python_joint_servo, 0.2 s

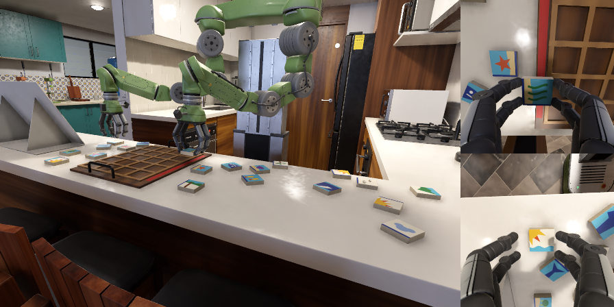R joints 51 -10 72 47 125 141 -15, 354 -540 1008, 0 0 -100, 1 100 0, 60, tips 18 -38 147, 18 38 147, -18 38 147, -18 -38 147. L joints -35 -4 57 63 117 152 -118, 446 -58 1017, 3 -2 -100, 0 -100 2, 47, tips 18 32 147, 18 -32 146, -18 -32 146, -18 32 146. Torso joints 819. Base. Camera 1131 413 1225, -87 -41 -26, -43 90 2
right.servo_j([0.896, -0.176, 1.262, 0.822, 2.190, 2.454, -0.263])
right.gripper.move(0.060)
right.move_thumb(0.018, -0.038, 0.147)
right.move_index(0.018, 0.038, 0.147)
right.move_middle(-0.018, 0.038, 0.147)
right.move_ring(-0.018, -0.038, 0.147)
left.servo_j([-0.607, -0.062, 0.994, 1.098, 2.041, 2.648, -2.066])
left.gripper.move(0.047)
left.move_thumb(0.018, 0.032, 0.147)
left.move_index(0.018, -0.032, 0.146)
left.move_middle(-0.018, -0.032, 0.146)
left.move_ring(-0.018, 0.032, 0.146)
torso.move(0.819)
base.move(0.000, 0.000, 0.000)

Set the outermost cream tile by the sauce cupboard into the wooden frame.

right.servo_j([0.896, -0.176, 1.261, 0.823, 2.191, 2.454, -0.262])
left.servo_j([-0.734, -0.128, 0.982, 1.206, 2.042, 2.655, -1.941])
left.gripper.move(0.033)
left.move_thumb(0.018, 0.023, 0.145)
left.move_index(0.018, -0.019, 0.144)
left.move_middle(-0.018, -0.020, 0.144)
left.move_ring(-0.018, 0.019, 0.144)
